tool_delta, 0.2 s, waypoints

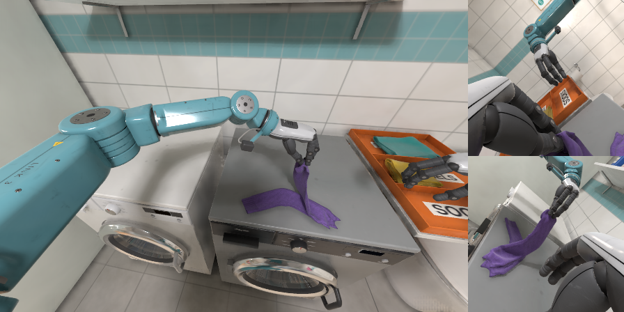R 457 302 233, -23 97 12, -86 -26 43, 52, tips 15 13 124, 21 81 125, 4 81 125. L 193 283 317, 44 90 -6, -89 44 12, 0, tips 16 -40 125, 21 -51 126, 7 -50 125. Base. Head 9 40. Camera 466, 0 65 76, 100 0 0

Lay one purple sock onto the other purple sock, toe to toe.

R500500500500500500499t500500500i500500500m500500500 L500510505499500499501t503463481i497524488m498510494 B500500500 E500500
